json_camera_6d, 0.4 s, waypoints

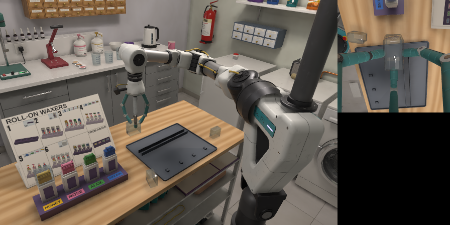R -144 45 1067, -5 87 49, -11 -49 86, 34, tips 0 -25 198, 21 12 198, -19 11 198. Base. Camera 811, 6 -87 -49
{"arm": {"position": [-0.144, 0.045, 1.067], "rotation": [-0.993, 0.008, -0.122, -0.110, -0.490, 0.865], "gripper": 0.034, "thumb": [0.000, -0.025, 0.198], "index": [0.021, 0.012, 0.198], "middle": [-0.019, 0.011, 0.198]}, "base": [0.000, 0.000, 0.000]}

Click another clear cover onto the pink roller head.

{"arm": {"position": [-0.262, 0.083, 0.974], "rotation": [-0.986, 0.020, -0.163, -0.152, -0.495, 0.856], "gripper": 0.020, "thumb": [0.000, -0.009, 0.193], "index": [0.000, -0.003, 0.190], "middle": [0.000, 0.000, 0.192]}, "base": [0.000, 0.000, 0.000]}
